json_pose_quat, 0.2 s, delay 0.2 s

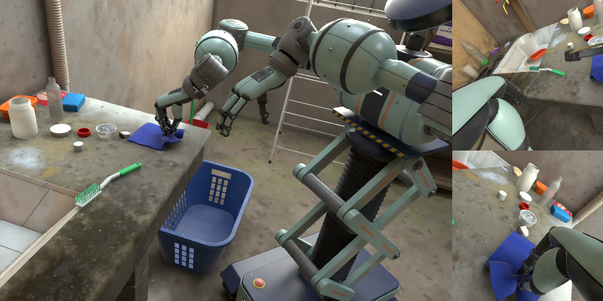R 603 -256 850, 0 1 -100, 76 -65 0, 0, tips 16 36 125, 22 51 126, 4 50 125, -12 47 122. L 518 -18 988, 0 0 -100, -100 0 0, 96, tips 15 12 123, 21 -106 124, 4 -106 125, -13 -107 122. Camera 924 548 1343, -46 -71 -53, -87 47 13
{"right": {"position": [0.603, -0.256, 0.850], "rotation": [0.004, -0.909, -0.417, -0.004], "gripper": 0.000, "thumb": [0.016, 0.036, 0.125], "index": [0.022, 0.051, 0.126], "middle": [0.004, 0.050, 0.125], "ring": [-0.012, 0.047, 0.122]}, "left": {"position": [0.518, -0.018, 0.988], "rotation": [0.000, -0.707, 0.707, 0.000], "gripper": 0.096, "thumb": [0.015, 0.012, 0.123], "index": [0.021, -0.106, 0.124], "middle": [0.004, -0.106, 0.125], "ring": [-0.013, -0.107, 0.122]}}

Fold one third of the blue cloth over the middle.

{"right": {"position": [0.609, -0.262, 0.849], "rotation": [0.005, -0.909, -0.417, -0.004], "gripper": 0.031, "thumb": [0.015, 0.021, 0.124], "index": [0.021, 0.071, 0.125], "middle": [0.004, 0.070, 0.125], "ring": [-0.013, 0.068, 0.122]}, "left": {"position": [0.519, -0.018, 0.988]}}
